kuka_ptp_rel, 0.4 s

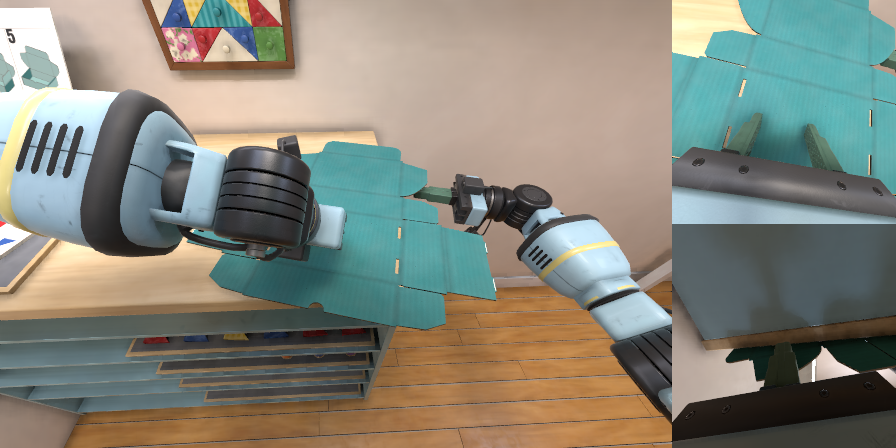R joints 79 34 -33 62 136 -67 93, 664 -207 824, 27 96 1, -96 27 0, 0. L joints 140 22 -101 119 -116 75 -92, 516 15 868, 56 -15 -82, -26 -97 0, 60. Torso joints 280. Base. Head -3 46. Camera 231 -4 1182, 70 -4 -72, -5 -100 0

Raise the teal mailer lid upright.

R: PTP_REL {A1 1.86, A2 -4.17, A3 -1.47, A4 -0.13, A5 -2.65, A6 3.64, A7 1.52}
